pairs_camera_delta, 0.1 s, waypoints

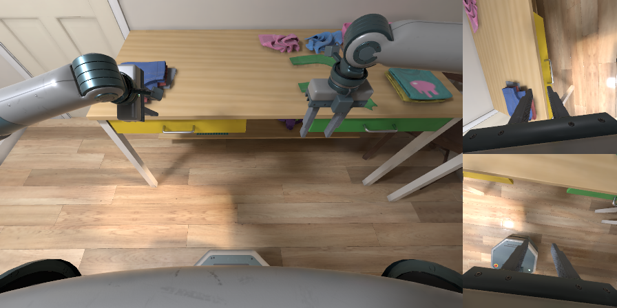R 244 -64 587, 0 54 84, 100 0 1, 60. L -245 -151 638, 0 -4 100, 0 100 4, 39. Base. Head 0 57. Camera 1366, 0 -54 -84

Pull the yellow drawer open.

R: position x=-1 y=+0 z=+0 rotation rx=+0.0 ry=+0.1 rz=-0.1 | L: position x=-1 y=+0 z=+0 rotation rx=-0.1 ry=+0.2 rz=-0.1 | base forward=-9 left=-14 turn_left=+0.3 | head pan=+0.8 tilt=-0.2
